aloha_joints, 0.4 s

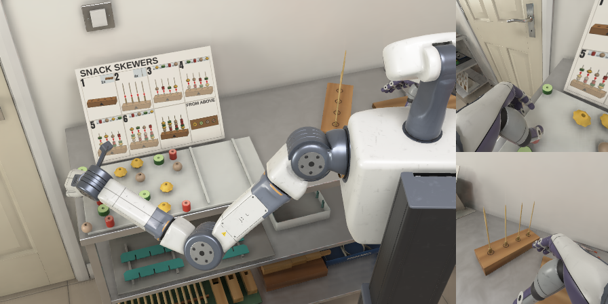R joints 74 56 -84 115 -117 36 -124, 535 -93 153, -3 48 -88, 94 32 14, 96, tips 15 -12 123, 21 106 124, 4 106 125, -13 107 122, -28 104 102. L joints -19 40 74 78 52 -68 15, 255 800 68, 47 -17 -86, -33 -94 0, 21, tips 15 -22 124, 15 -71 126, 6 -44 74, -10 -40 66, -22 -39 60. Torso joints 730. Base. Camera -840 372 1261, 72 3 -69, 2 -100 -1
[-0.336, 0.690, 1.284, 1.364, 0.915, -1.179, 0.270, 0.21, 0.015, -0.022, 0.124, 0.015, -0.071, 0.126, 0.006, -0.044, 0.074, -0.010, -0.040, 0.066, -0.022, -0.039, 0.060, 1.288, 0.980, -1.473, 2.012, -2.050, 0.633, -2.161, 1.00, 0.015, -0.012, 0.123, 0.021, 0.106, 0.124, 0.004, 0.106, 0.125, -0.013, 0.107, 0.122, -0.028, 0.104, 0.102, 0.730, 0.000, 0.000, 0.000]

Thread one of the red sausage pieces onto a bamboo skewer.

[-0.348, 0.555, 1.313, 1.568, 0.684, -1.178, 0.559, 0.21, 0.015, -0.022, 0.125, 0.015, -0.071, 0.126, 0.006, -0.044, 0.074, -0.010, -0.041, 0.066, -0.021, -0.039, 0.060, 1.288, 0.979, -1.473, 2.011, -2.050, 0.633, -2.161, 1.00, 0.015, -0.012, 0.123, 0.021, 0.106, 0.124, 0.004, 0.106, 0.125, -0.013, 0.107, 0.122, -0.028, 0.104, 0.102, 0.730, 0.000, 0.000, 0.000]
